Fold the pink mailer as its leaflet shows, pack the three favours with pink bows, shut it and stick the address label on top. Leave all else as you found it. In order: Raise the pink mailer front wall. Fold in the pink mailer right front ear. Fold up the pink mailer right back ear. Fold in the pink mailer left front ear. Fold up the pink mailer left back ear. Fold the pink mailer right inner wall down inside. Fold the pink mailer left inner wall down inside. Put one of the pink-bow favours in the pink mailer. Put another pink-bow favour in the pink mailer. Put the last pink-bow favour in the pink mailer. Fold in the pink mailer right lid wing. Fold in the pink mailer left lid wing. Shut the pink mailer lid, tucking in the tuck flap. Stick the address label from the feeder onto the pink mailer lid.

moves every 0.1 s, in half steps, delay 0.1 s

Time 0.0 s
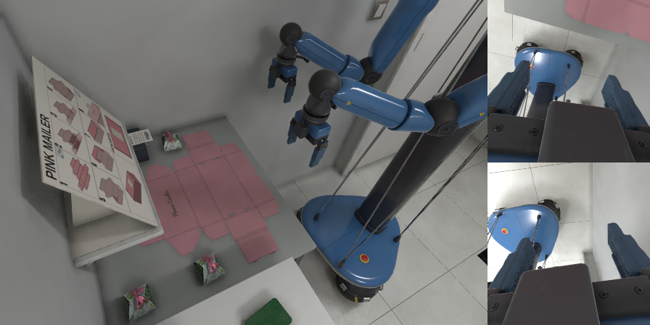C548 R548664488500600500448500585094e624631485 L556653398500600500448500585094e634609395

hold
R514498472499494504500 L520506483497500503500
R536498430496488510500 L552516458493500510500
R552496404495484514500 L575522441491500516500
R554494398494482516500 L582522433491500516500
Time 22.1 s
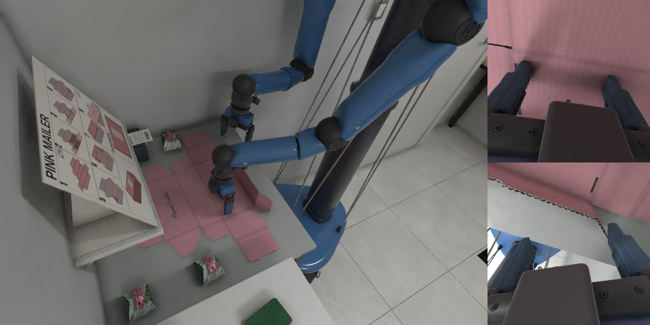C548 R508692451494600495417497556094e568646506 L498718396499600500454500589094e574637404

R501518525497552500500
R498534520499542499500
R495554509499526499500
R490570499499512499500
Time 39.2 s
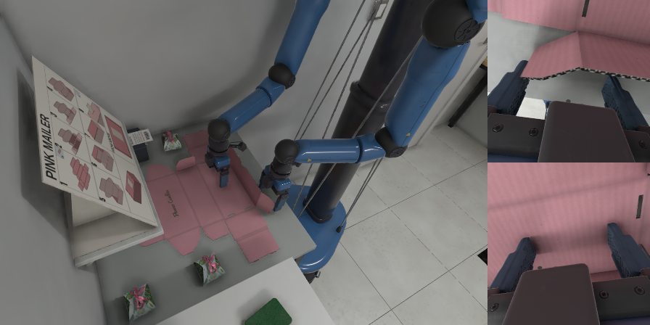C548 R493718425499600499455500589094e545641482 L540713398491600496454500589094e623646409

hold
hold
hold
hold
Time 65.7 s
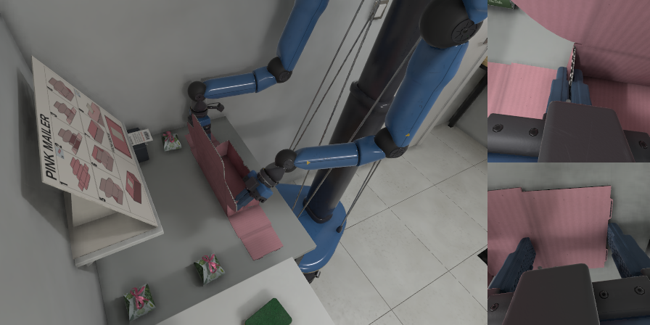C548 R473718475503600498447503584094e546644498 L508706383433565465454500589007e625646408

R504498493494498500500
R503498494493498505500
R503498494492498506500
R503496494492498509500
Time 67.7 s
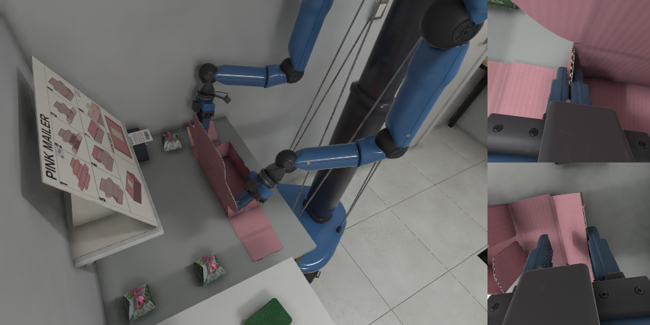C548 R474703471491595471456523587047e558646503 L509706383433565465454499589007e625646408

R513488479499488480493
R513496477497492473500
R510510474498496469500
R507528480499498480500
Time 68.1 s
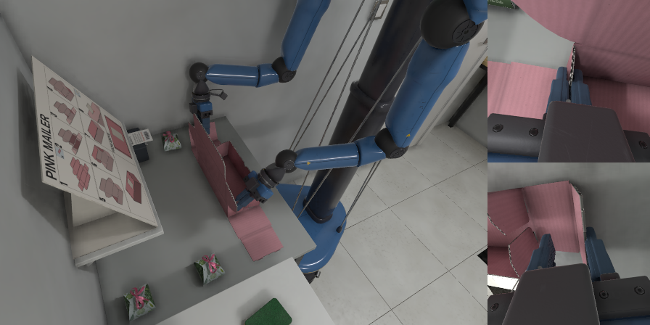C548 R477702467510595470455531583040e550645501 L509706383432565465454499589007e625646408

R505544488
R504550496501500499500
R501546499503500500505
R501526499501500501500
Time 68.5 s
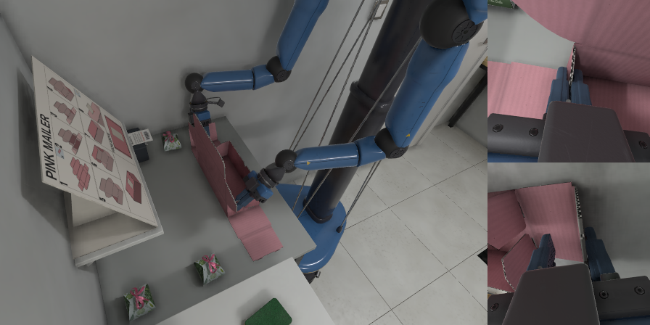C548 R477711465516594471456534583040e545644499 L508706383432565465454500589007e625646408

R501500496500500503516
R505474488496500499500
R509454478491500495527
R513444471490500493500
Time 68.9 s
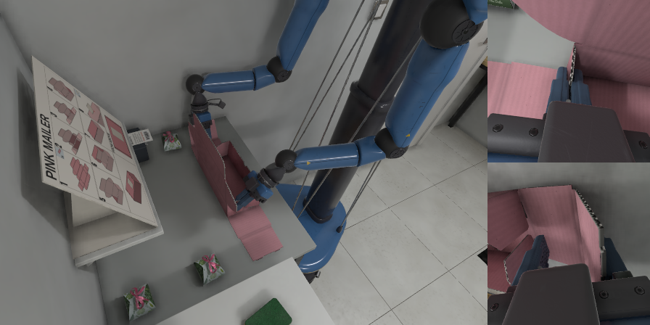C548 R478709463516594469456535583063e546644499 L508706383432565465454500589007e625646408

R518444465493500496510
R522450458501500501500
R524458452512500505500
R526470448515500508500
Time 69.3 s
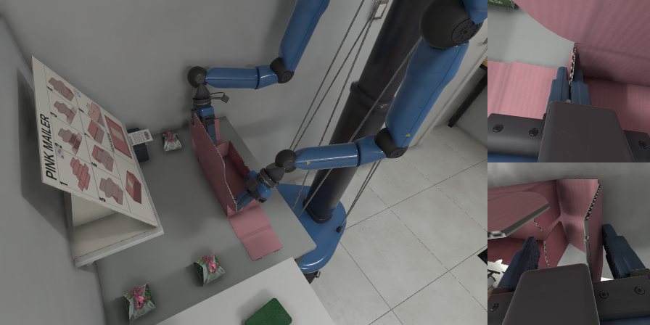C548 R482697455517593468457536583081e548645499 L508706383433565465454500589007e625646408

R527480446513500506500
R528488448512498505500
R527492449512498505504
R523498453507500504500
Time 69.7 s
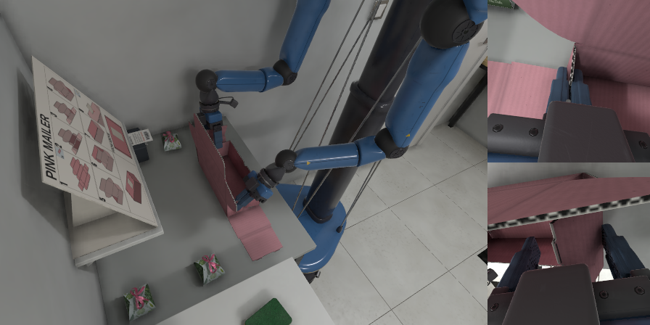C548 R489692443511597479455524586080e551645496 L508706383432565465454500589007e624646408

R521502459
R515502468497500497500
R511502475496500496495
R510506480493498496500
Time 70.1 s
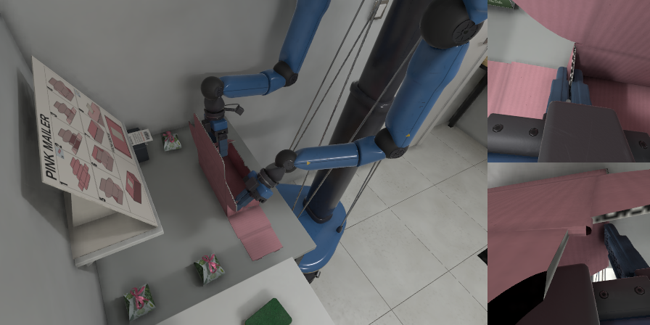C548 R492692436510598481455522587086e551645493 L508706383433565465454500589007e625646408

R510508482493498496500
R505508488
R504506493497500497505
R503504494
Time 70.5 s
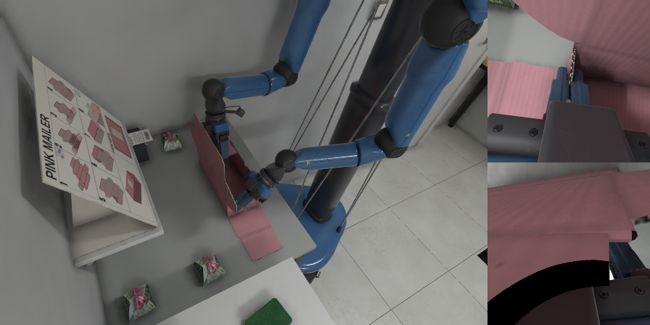C548 R494693434511597479455524586081e551645493 L508706383433565465454499589007e624646408

hold
hold
hold
hold
R496508507496500499473
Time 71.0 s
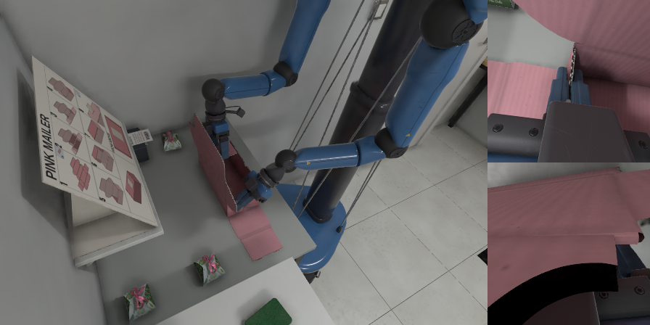C548 R494693433511597479455524586081e551645493 L508706383433565465454500589007e624646408

R490510518497500497460
R487514523504500501460
R486518525512500505460
R486518525519500509460
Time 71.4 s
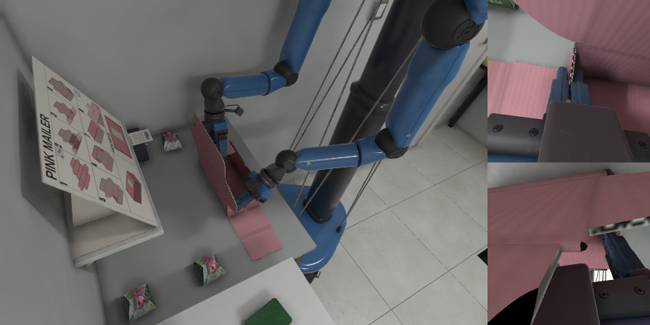C548 R492694437510598481455521587080e551645493 L509706383432565465454500589007e624646408

R487516521523500513500
R492512512528498514500
R496506504529498515500
R492502509525500514464
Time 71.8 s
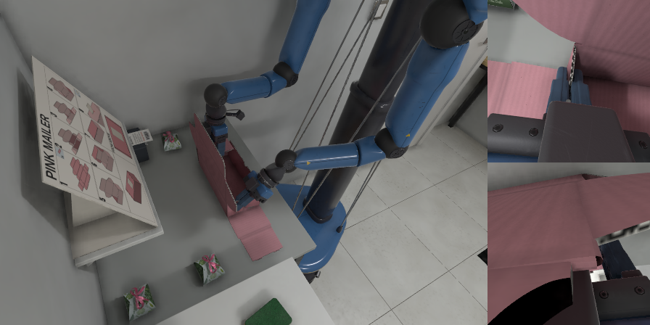C548 R490696441500600501453499588062e551645492 L508706383433565465454500589007e625646408

R490500518519500509497
R487502521
R487502521497500497535
R487504521491500495500
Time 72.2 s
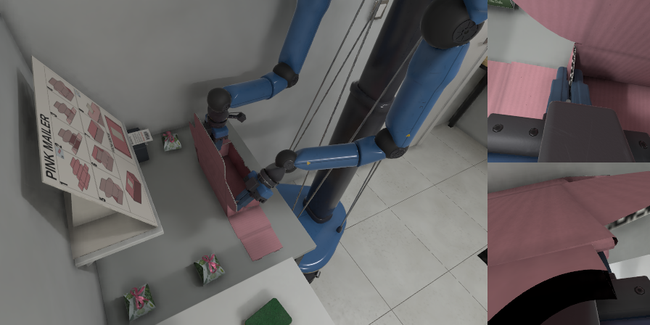C548 R488696444494599512454486588034e550644490 L509706383432565465454500589007e624646408

R487504521487498494540
R487504521485498492540
R490506518484500491532
R493510510477500487500
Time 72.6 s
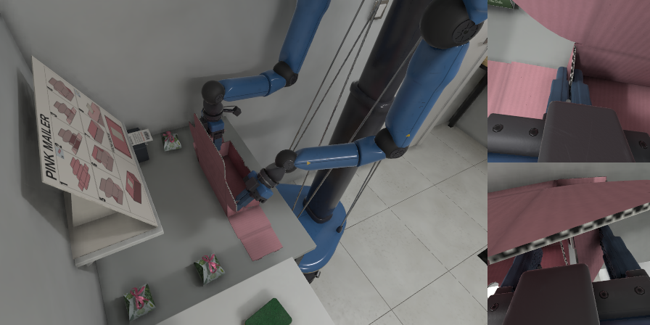C548 R486696449499600503453497588082e551645493 L508706383433565465454500589007e625646408

R499514504471500485500
R501514499471500485496
R503512494472500486480
R506504487475500489500
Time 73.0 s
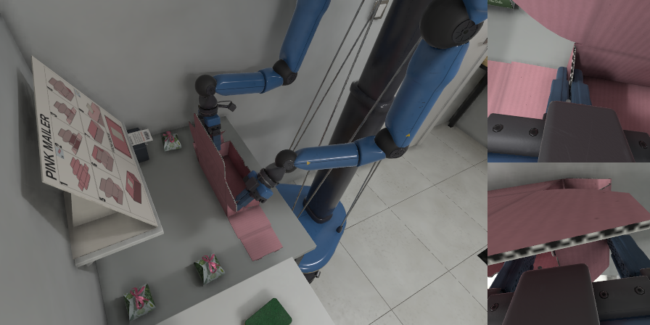C548 R485699449510598482454520587093e551645496 L508706383433565465454500589007e625646408

R512498478480500490469
R513498474484500491500
R515502471485500489472
R515510471482500490500
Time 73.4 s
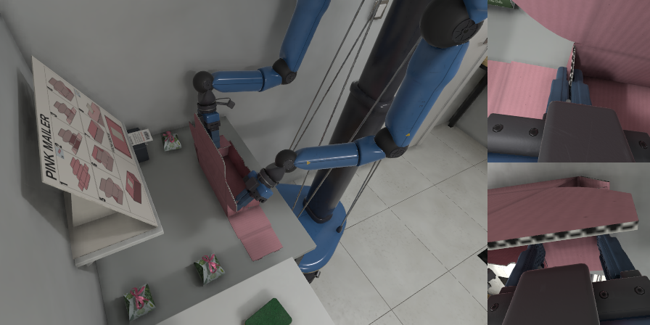C548 R487696447515594470456534583059e550645497 L508706383432565465454499589007e624646408

R516516474481500488500
hold
hold
R507524490494498495500
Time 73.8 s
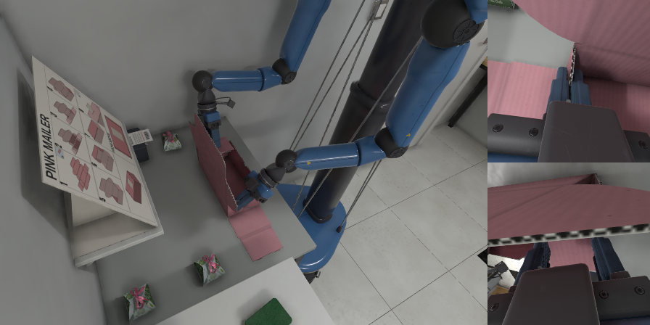C548 R488695444518591463458541581053e550645497 L509706383432565465454500589007e624646408

hold
hold
R507516495507500501500
R507510501519502509500
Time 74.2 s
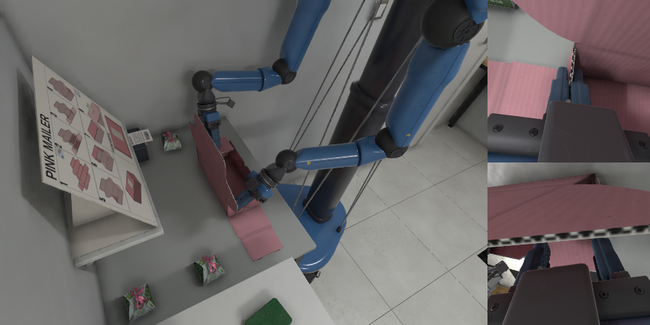C548 R488695444518591464458540581053e549645497 L509706383432565465454500589007e624646408

R509510502526502513500
R507508501529500513500
R506508500530500514500
R501506499530500514514
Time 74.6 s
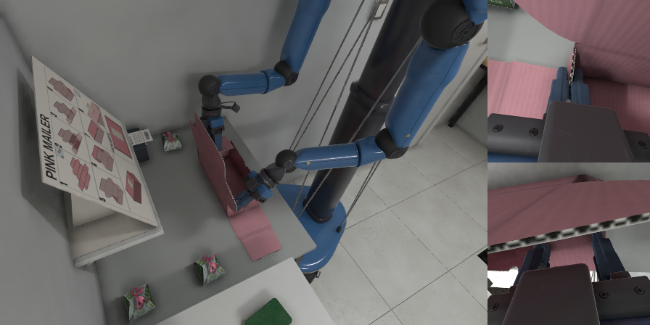C548 R489696444508598484455517588054e552645496 L509706383433565465454500589007e625646408

R499500499532500515500
R496496502529500515528
R495498506520500510500
R492500512509500505538
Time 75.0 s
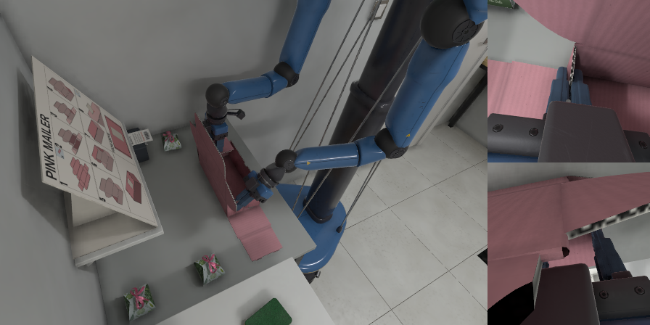C548 R489696444497600507455492589063e551645492 L509706383433565465454500589007e625646408

R491500513501500501500
R491500513499500499500
R492502515494500497500
R494504513493500496500
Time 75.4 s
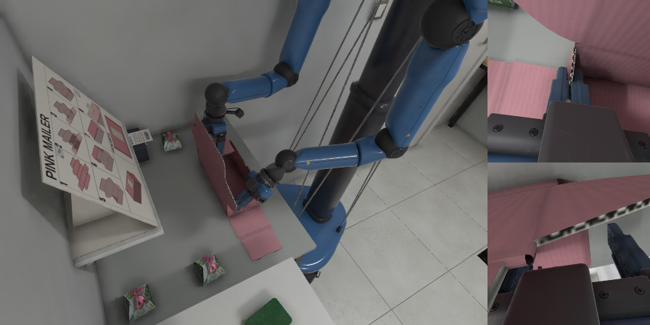C548 R487695447496600507454492589094e551645492 L508706383433565466454500589007e625646408

R496504510
hold
hold
R497508503490500493500
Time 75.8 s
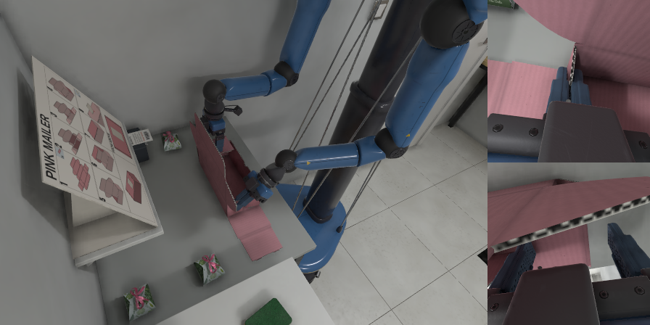C548 R487696448498600504454496589094e552645493 L508706383433565466454500589007e625646408

R497514503478500488500
R499516501474502487500
R500514500472502486484
R500512500477500487500
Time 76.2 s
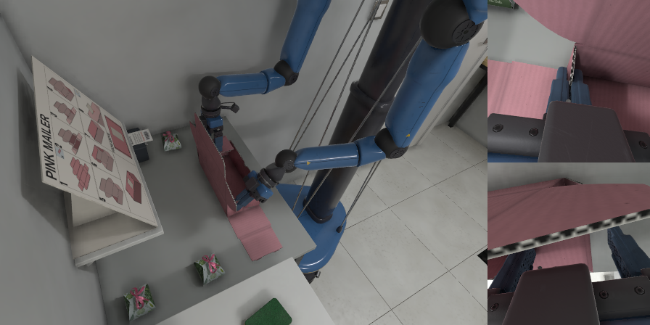C548 R487698449507599487455515588094e552645496 L508706383433565465454500589007e625646408

R501510496481500491474
R502504491485500492500
R505500491490500493473
R505498488493500496500
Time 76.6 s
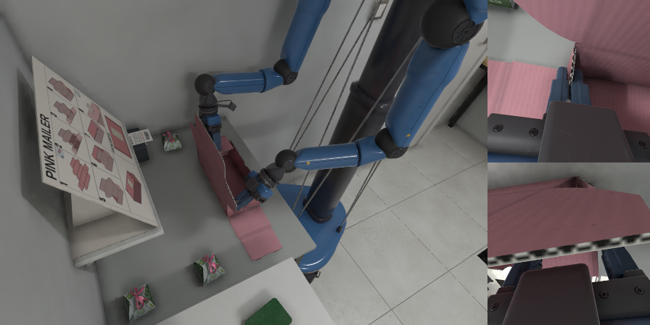C548 R487699447514595473457531585065e551645497 L508706383433565466454500589007e625646408

R508498485493500496494
R506496484491500495500
R508498485490500493500
R508498485488500495500
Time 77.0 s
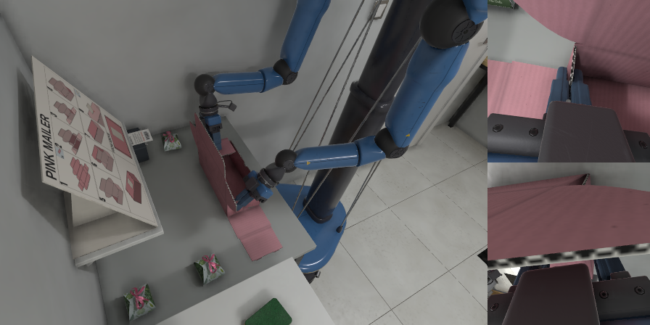C548 R489698444517593466458538583054e551645497 L508706383433565465454500589007e625646408

R506498487488500495500
hold
R500500497
hold
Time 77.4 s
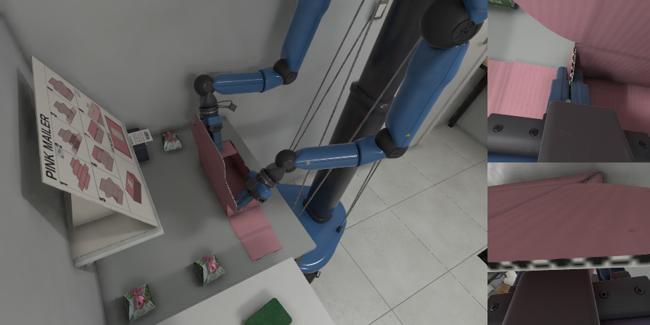C548 R490698442520590461460544580054e551645498 L508706383433565465454500589007e625646408

hold
R500506500512500505500
R500512500522500512492
R501518501528500514500
R499520504528502514485
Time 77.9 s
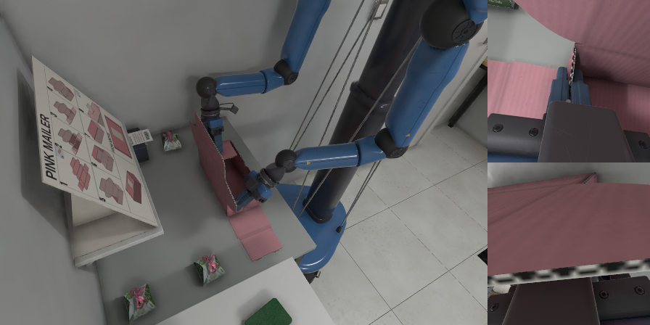C548 R490700442514595471457532584053e552645497 L508706383433565465454500589007e625646408

R499520504526500513500
R497524503525500511492
R496526504519500509500
R497526503515500508490
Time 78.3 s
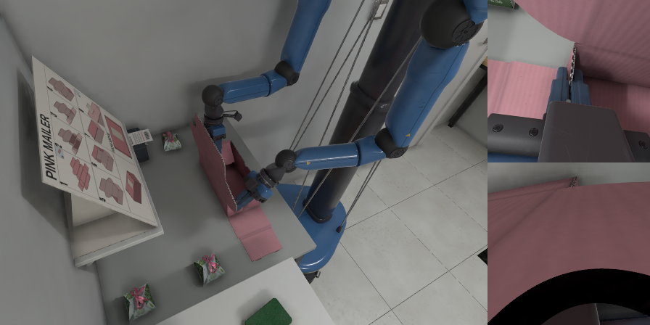C548 R489703444504600491456510589033e552645495 L509706383433565465454500589007e624646408

R492526503507500517500
R486528498496500526490
R483526498492500530500
R480530498490498532490
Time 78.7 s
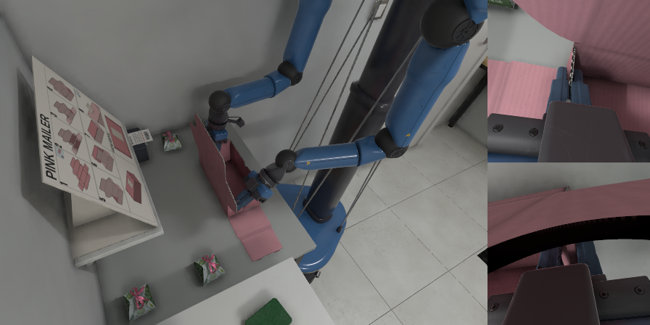C548 R487707445489599493456501590023e556646496 L509707383432565465454500589007e624646408

R479534500492498530490
R479538503494500527490
R482536505500502518490
R486532506503502508490
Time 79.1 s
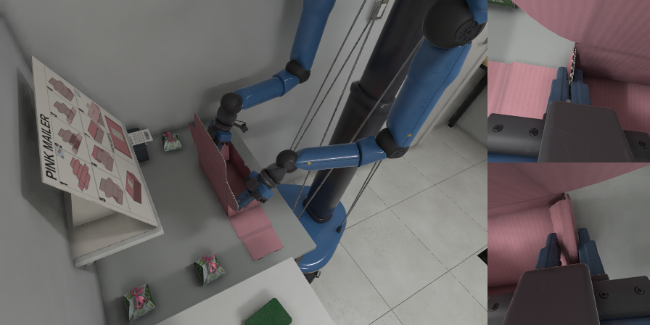C548 R485708444470594485455500589026e563646502 L509707383432565466454500589007e624646408

R489530506506502503490
hold
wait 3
R489536509507500504500
R489546509
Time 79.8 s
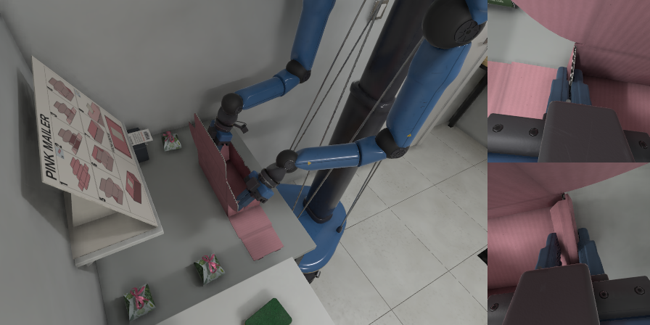C548 R485708443470594484455501589025e564646502 L509707383433565465454500589007e624646408

R489554509509500502500
R492552509509498502490
R493504499500500500490 L493504499500500500500
R492504500500500500490
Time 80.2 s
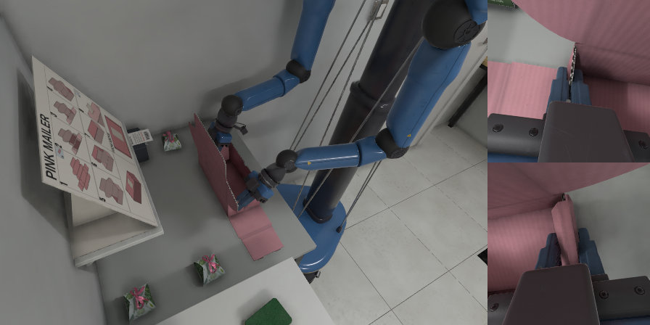C548 R485710443469594483454501589026e564646503 L509707383433565465454500589007e624646408

R492506500504500501490
R499504501506500503490
R501504501506500503490
hold
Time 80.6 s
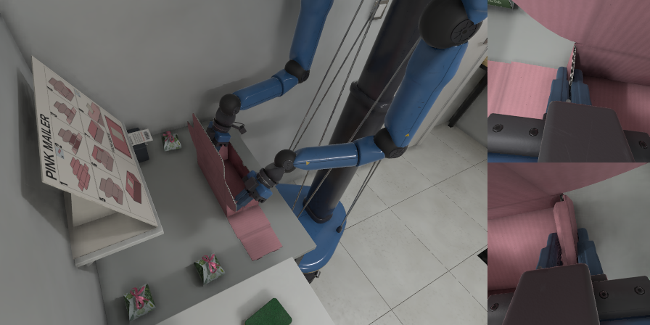C548 R484710443470594481454503589024e564647503 L508707383433565466454499589007e624646408

hold
R500500500500500500500
hold
R499500499504500501490
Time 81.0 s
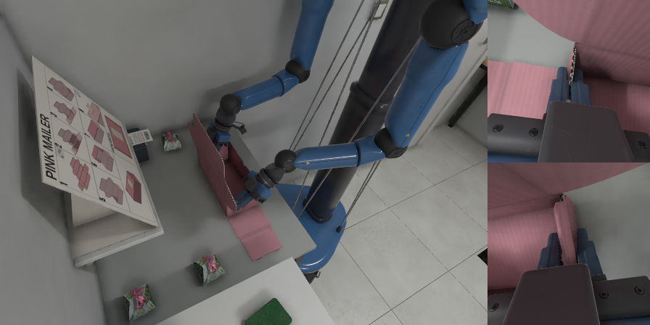C548 R484710443471593480454505589022e564647503 L508707383433565466454499589007e624646408

R499500499504500501490
R499502499504500501513
hold
hold
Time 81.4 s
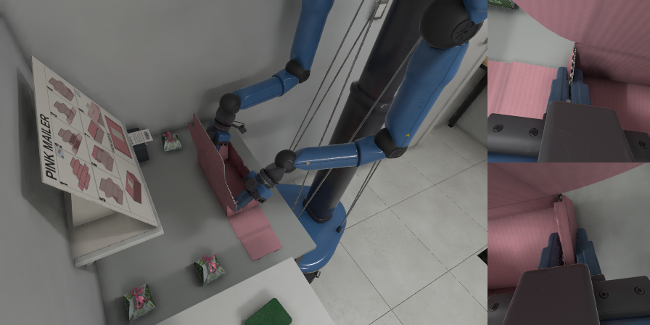C548 R484710443471593480454505589021e564647503 L508707383433565466454499589007e624646408

hold
R500502500507500504500
R497504503517500508500
R496504504523500510492
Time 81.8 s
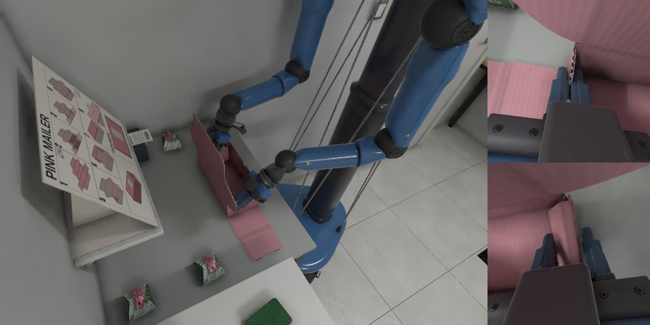C548 R484710443470594483454502589035e564646502 L508707383432565466454499589007e624646408

R494504503520500510500
R497504503515500508490
R497504506506500503490
R498504509503500500490
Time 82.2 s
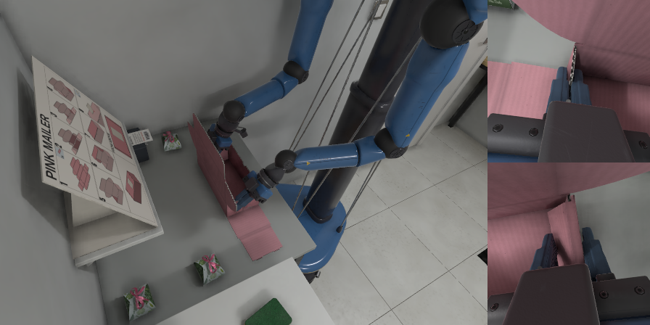C548 R483711444463593495454487588033e562646501 L508707383432565466454499589007e624646408

R498504509501502499490
R497502506497502497490
R496502504493500496490
R496500502493500496490
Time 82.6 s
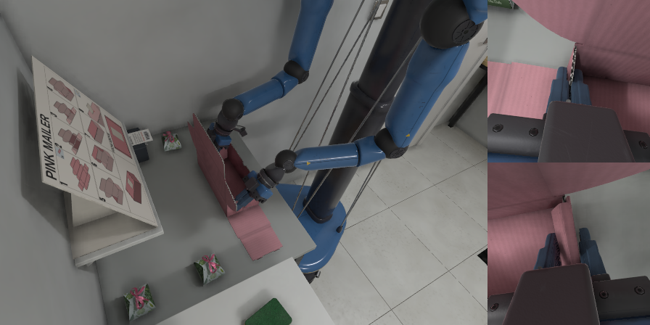C548 R483711444465593492455491589027e563646501 L508707383432565466454499589007e624646408

R499502501499500499490
R499502501501500501490
hold
hold
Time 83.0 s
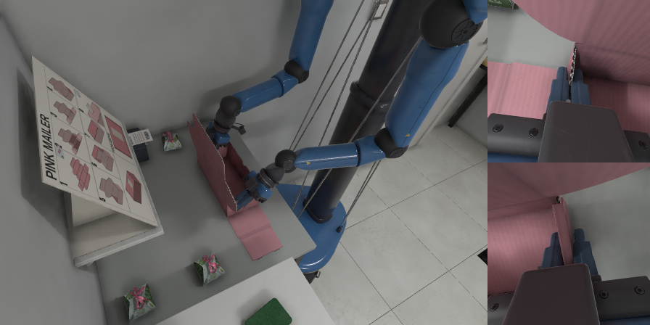C548 R482710445468594487454496589016e563646502 L508706383432565465454499589007e624646408

R500502500501500501493 L500504500
R500502500500500500493
R500500500499500499493
R500500500499500499493
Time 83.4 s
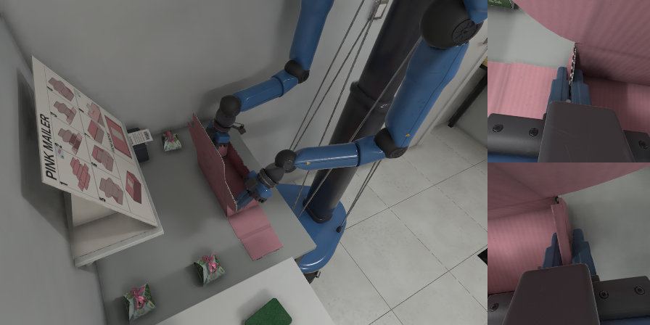C548 R483710445468594486454498589014e563646502 L508706383432565465454499589007e624646408

R500500500500500500493
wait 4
R499500501
hold
hold
R499510501503500500505
R500526503
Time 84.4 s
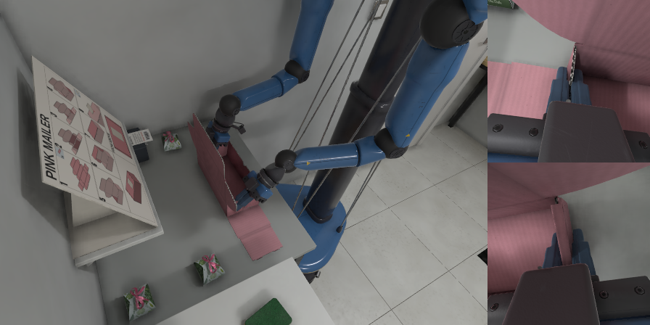C548 R483710445469594485454499589013e564646502 L508706383432565466454499589007e624646408

R500542503504500501500
R500550503
R500538503
R499526504507502501500
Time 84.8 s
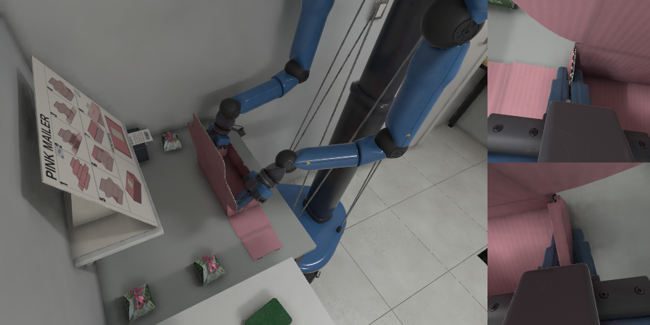C548 R483714445469594485454499589014e563646502 L508707383432565466454499589007e624646408

R500526503
R500530503
R500534503
R499534504
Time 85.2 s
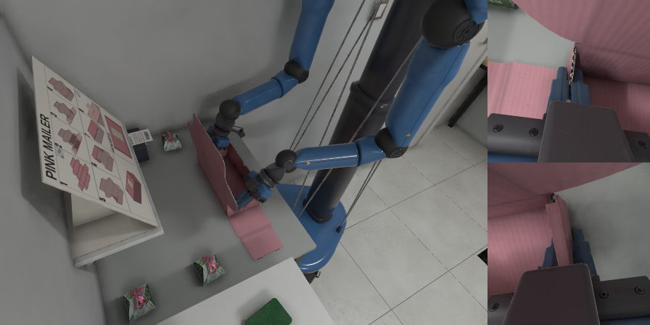C548 R483715445469594486454498589014e562646501 L508707383432565465454499589007e624646408

R499534504
hold
hold
L496502499
hold
hold
hold
R500534503
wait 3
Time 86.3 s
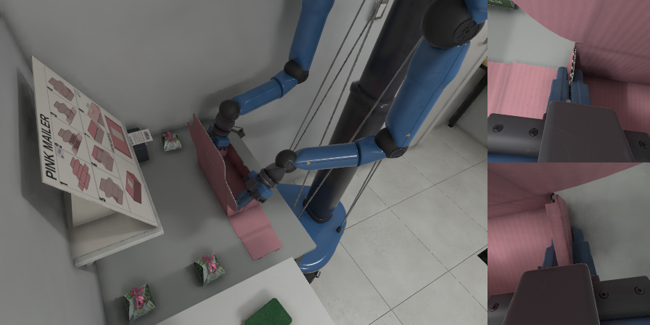C548 R483715445469594486454498589014e562646501 L508707383432565465454499589007e624646408

L496502499500500500520
hold
hold
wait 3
L500498500
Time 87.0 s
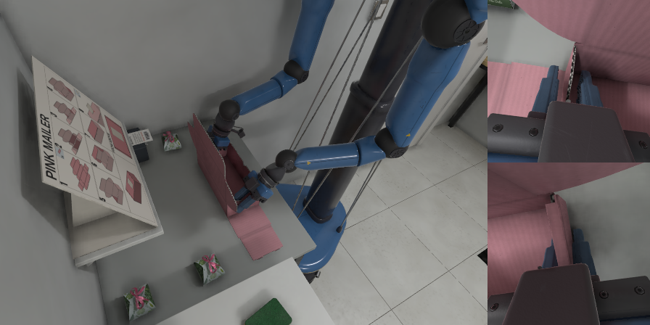C548 R483716445469594486454498589014e562646501 L509706384432565465454499589027e624646408

L520480510500500497500
L541462521
L546454520501500496500
L543452509505500491500
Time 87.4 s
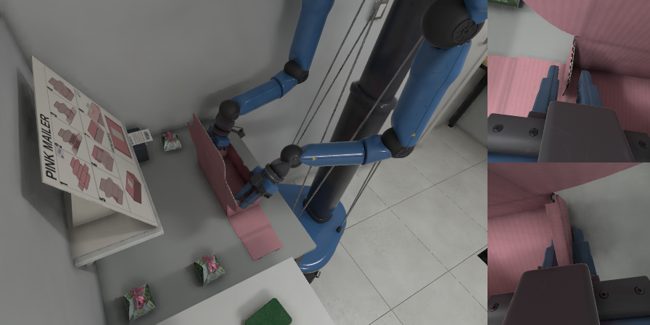C548 R483716445469594486454498589014e562646501 L514701386433565465454500589027e631645408

L532456488511500475500
L522466469518500459540
L518486447523500453540
L520506430525500455540
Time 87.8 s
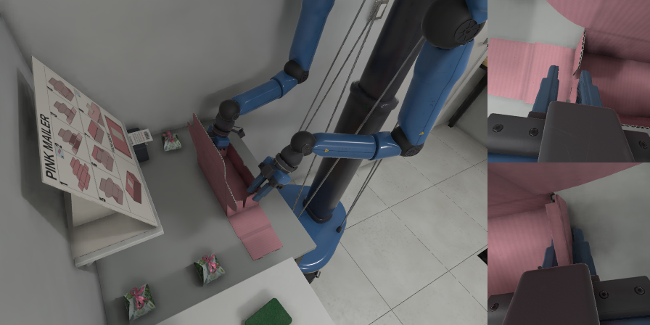C548 R483716445469594486454498589014e562646501 L523692385445579471454501589027e634644410

L520520421525500455540
L520530418522500455540
L520544427522504458540
L521560438524508462539
